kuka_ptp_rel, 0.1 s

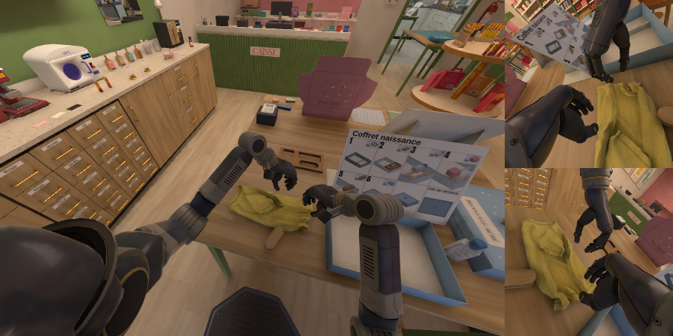R joints 29 17 -36 116 28 -91 -11, 441 -102 94, 1 10 -99, 84 53 6, 26, tips 15 26 124, 21 67 125, 4 67 125, -13 68 121, -28 70 109. L joints 10 43 -36 82 50 -87 -29, 506 0 93, -8 -4 -100, -41 91 0, 25, tips 15 -27 124, 21 -67 125, 4 -67 125, -13 -68 121, -28 -70 109. Torso joints 579. Base. Head 14 48. Camera 110 19 619, 65 17 -74, 25 -97 0

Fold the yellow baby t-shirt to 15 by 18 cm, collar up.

R: PTP_REL {A1 0.28, A2 -0.34, A3 -0.16, A4 1.25, A5 0.15, A6 -1.52, A7 -1.21}
R: GRIP(25.7)
L: PTP_REL {A1 -0.62, A2 1.40, A3 0.13, A4 -2.04, A5 1.87, A6 -0.54, A7 -3.05}
